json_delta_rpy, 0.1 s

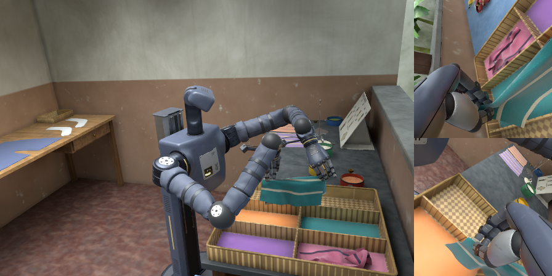R 393 30 992, -1 1 -100, -51 86 1, 0, tips 17 36 123, 20 52 124, 5 46 125, -12 47 122, -28 90 109. L 587 128 994, 37 20 -91, -50 86 -2, 0, tips 16 -31 123, 20 -45 124, 5 -46 124, -12 -47 121, -28 -90 109. Base. Camera 994 -1044 1630, -60 72 -34, 78 62 -8

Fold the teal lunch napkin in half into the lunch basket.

{}
